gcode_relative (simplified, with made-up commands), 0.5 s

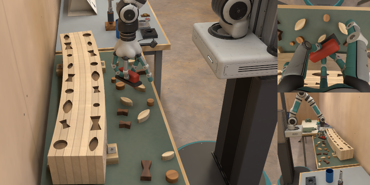R 447 15 154, 0 -1 -100, 80 61 0, 30, tips 0 -22 147, 89 -29 145, 14 19 146, -14 19 145, -110 -36 130. Base. Camera 580 1144 826, -13 -82 -56, -99 15 0

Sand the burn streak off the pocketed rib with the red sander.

G91 G1 X-22.2 Y108.2 Z-35.1 A-0.1 B-0.2 C10.1 S15.5
